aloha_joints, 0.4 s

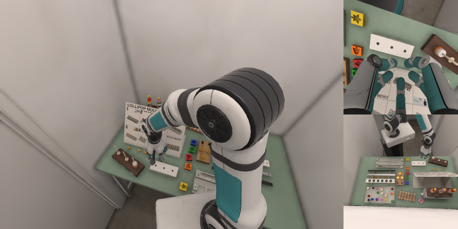R joints -31 13 130 1 37 3, 400 205 183, 0 1 -100, 89 46 1, 32, tips 0 -25 147, 23 -7 146, 14 20 146, -14 19 147, -23 -8 147. Torso joints 780. Base. Camera 21 177 878, 69 -10 -72, -14 -99 0
[-0.536, 0.225, 2.263, 0.010, 0.645, 0.050, 0.21, 0.000, -0.025, 0.147, 0.023, -0.007, 0.146, 0.014, 0.020, 0.146, -0.014, 0.019, 0.147, -0.023, -0.008, 0.147, 0.780, 0.000, 0.000, 0.000]

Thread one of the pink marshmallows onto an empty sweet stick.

[-0.295, 0.136, 2.398, -0.002, 0.608, -0.166, 0.21, 0.000, -0.025, 0.147, 0.023, -0.007, 0.146, 0.014, 0.020, 0.146, -0.014, 0.019, 0.147, -0.024, -0.008, 0.147, 0.780, 0.000, 0.000, 0.000]
